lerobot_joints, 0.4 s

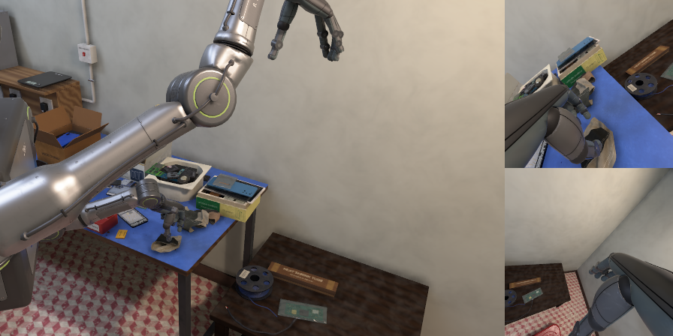R joints 111 5 46 11 -116 27, 739 33 818, 0 0 -100, 100 0 0, 114, tips 18 -13 147, 25 124 148, 5 125 149, -15 125 145, -33 123 122. L joints -1 19 111 -6 -85 49, 510 439 53, -1 -5 -100, -71 -71 4, 30, tips 18 -23 148, 18 -88 149, 8 -52 88, -11 -48 79, -25 -46 71. Torso joints 843. Camera 302 -856 1054, 31 82 -48, 94 -32 7
{"right_j1.pos": 111.5, "right_j2.pos": 5.5, "right_j3.pos": 45.7, "right_j4.pos": 11.1, "right_j5.pos": -116.1, "right_j6.pos": 26.9, "right_grip.pos": 100, "right_thumb_x.pos": 17.7, "right_thumb_y.pos": -12.6, "right_thumb_z.pos": 147.0, "right_index_x.pos": 25.1, "right_index_y.pos": 124.1, "right_index_z.pos": 148.4, "right_middle_x.pos": 4.7, "right_middle_y.pos": 124.6, "right_middle_z.pos": 149.1, "right_ring_x.pos": -14.9, "right_ring_y.pos": 125.1, "right_ring_z.pos": 144.7, "right_little_x.pos": -33.4, "right_little_y.pos": 122.9, "right_little_z.pos": 122.4, "left_j1.pos": -0.6, "left_j2.pos": 19.2, "left_j3.pos": 111.0, "left_j4.pos": -5.6, "left_j5.pos": -85.3, "left_j6.pos": 49.3, "left_grip.pos": 26, "left_thumb_x.pos": 17.9, "left_thumb_y.pos": -22.9, "left_thumb_z.pos": 148.0, "left_index_x.pos": 18.1, "left_index_y.pos": -88.5, "left_index_z.pos": 149.4, "left_middle_x.pos": 7.7, "left_middle_y.pos": -51.9, "left_middle_z.pos": 87.9, "left_ring_x.pos": -11.3, "left_ring_y.pos": -47.7, "left_ring_z.pos": 78.8, "left_little_x.pos": -25.0, "left_little_y.pos": -46.5, "left_little_z.pos": 70.8, "t1.pos": 842.7}

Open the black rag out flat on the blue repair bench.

{"right_j1.pos": 111.5, "right_j2.pos": 5.4, "right_j3.pos": 45.8, "right_j4.pos": 11.1, "right_j5.pos": -116.2, "right_j6.pos": 26.9, "right_grip.pos": 100, "right_thumb_x.pos": 17.7, "right_thumb_y.pos": -12.6, "right_thumb_z.pos": 147.0, "right_index_x.pos": 25.1, "right_index_y.pos": 124.1, "right_index_z.pos": 148.4, "right_middle_x.pos": 4.7, "right_middle_y.pos": 124.6, "right_middle_z.pos": 149.1, "right_ring_x.pos": -14.9, "right_ring_y.pos": 125.1, "right_ring_z.pos": 144.7, "right_little_x.pos": -33.4, "right_little_y.pos": 122.9, "right_little_z.pos": 122.4, "left_j1.pos": 1.6, "left_j2.pos": 16.3, "left_j3.pos": 105.7, "left_j4.pos": -10.5, "left_j5.pos": -87.8, "left_j6.pos": 54.3, "left_grip.pos": 26, "left_thumb_x.pos": 17.9, "left_thumb_y.pos": -23.0, "left_thumb_z.pos": 148.0, "left_index_x.pos": 18.0, "left_index_y.pos": -88.3, "left_index_z.pos": 149.4, "left_middle_x.pos": 7.7, "left_middle_y.pos": -51.9, "left_middle_z.pos": 87.9, "left_ring_x.pos": -11.3, "left_ring_y.pos": -47.6, "left_ring_z.pos": 78.1, "left_little_x.pos": -24.8, "left_little_y.pos": -46.4, "left_little_z.pos": 70.8, "t1.pos": 842.7}
